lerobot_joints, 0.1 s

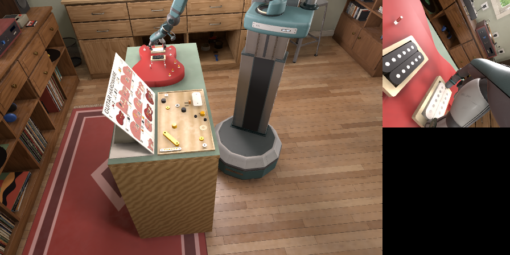R joints 84 66 88 -15 -28, 122 -635 924, -27 -14 -95, 47 -88 0, 46, tips 15 5 125, 15 88 125, 6 44 70. Torso joints 844. Base. Camera 1381 177 1728, -63 -30 -72, -41 91 -2
{"j1.pos": 84.2, "j2.pos": 66.4, "j3.pos": 87.6, "j4.pos": -14.6, "j5.pos": -27.9, "grip.pos": 48, "thumb_x.pos": 14.8, "thumb_y.pos": 4.8, "thumb_z.pos": 124.5, "index_x.pos": 15.0, "index_y.pos": 87.9, "index_z.pos": 125.3, "middle_x.pos": 6.4, "middle_y.pos": 43.8, "middle_z.pos": 70.4, "t1.pos": 844.1, "forward.pos": 0.0, "left.pos": 0.0, "turn_left.pos": 0.0}

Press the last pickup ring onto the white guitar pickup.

{"j1.pos": 84.3, "j2.pos": 66.4, "j3.pos": 87.7, "j4.pos": -14.6, "j5.pos": -28.0, "grip.pos": 32, "thumb_x.pos": 14.8, "thumb_y.pos": 6.8, "thumb_z.pos": 124.5, "index_x.pos": 15.0, "index_y.pos": 84.9, "index_z.pos": 125.3, "middle_x.pos": 6.4, "middle_y.pos": 43.8, "middle_z.pos": 67.5, "t1.pos": 843.9, "forward.pos": 0.0, "left.pos": 0.0, "turn_left.pos": 0.0}
